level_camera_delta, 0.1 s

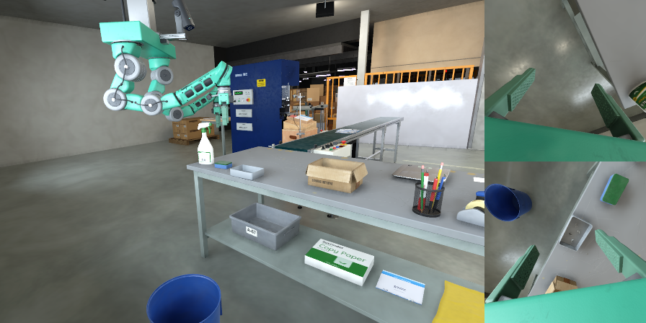R -89 118 1328, 0 100 0, 1 0 100, 104. L -193 204 2025, 0 100 0, -1 0 -100, 104. Base. Camera 1102, -1 24 97, 100 4 0

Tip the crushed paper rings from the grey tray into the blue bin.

R500500499500500500500 L500500499500500500500 B502500514
